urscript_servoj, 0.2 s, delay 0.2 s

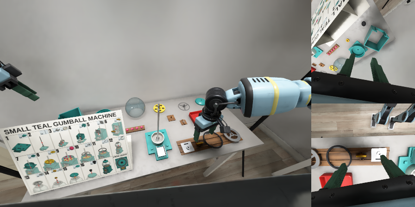R joints 120 51 -124 118 -82 73 -138, 366 -263 123, -13 -5 -99, -34 94 0, 86. L joints 109 68 -78 84 98 -97 -27, 487 460 321, 18 -18 -97, 71 71 0, 40. Torso joints 504. Base. Camera 115 -8 576, 74 -6 -67, -8 -100 0
servoj([2.0961, 0.8831, -2.1697, 2.0628, -1.4393, 1.2790, -2.4072]) # right
rq_move(56) # right
servoj([1.9069, 1.1894, -1.3532, 1.4628, 1.7127, -1.6978, -0.4700]) # left
rq_move(161) # left
set_torso([0.504])
set_base([0.000, 0.000, 0.0000])

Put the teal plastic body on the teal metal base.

set_base([0.004, 0.067, -0.0763])
